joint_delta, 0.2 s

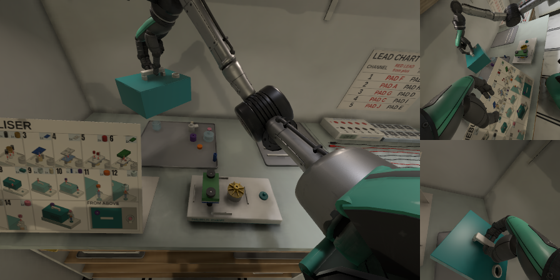R joints 88 19 -32 69 48 -98 5, 647 -157 1162, -1 -1 -100, 93 36 -1, 10, tips 15 34 124, 24 60 125, 5 59 125, -10 41 57, -22 41 51. L joints 86 43 -36 88 99 -104 -25, 494 194 1179, -2 0 -100, -31 95 1, 38, tips 15 -20 124, 24 -73 125, 6 -73 125, -10 -40 66, -22 -39 59. Torso joints 245. Base. Head -31 33. Camera 132 -45 1308, 65 -43 -63, -50 -86 6

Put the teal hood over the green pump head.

R525515543500599440367490t502525490i498488496m500487494r500501499l500500500 L500501500501500500500501t501500500i500500500r500500500l500500499 B500500500
